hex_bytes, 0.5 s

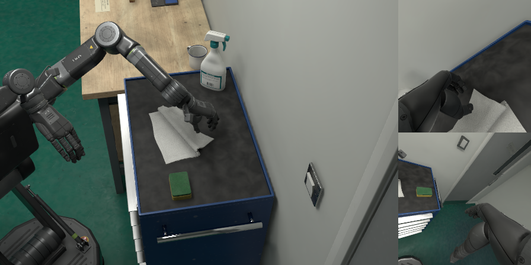R -369 1061 903, 0 100 0, 82 0 -57, 96, tips 15 -12 123, 21 106 124, 4 106 125, -13 107 122, -28 104 102. L 35 1318 1203, 0 100 0, -95 0 -30, 34, tips 15 -22 125, 21 -71 126, 4 -71 125, -13 -72 121, -27 -73 109. Camera 1377, 1 74 67, 100 -1 0

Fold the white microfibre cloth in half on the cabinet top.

8008068028008007FF0008008008008008008008008008008008008008008008008827628E97D7805740A5F800800800800800800800800800800800800800800800
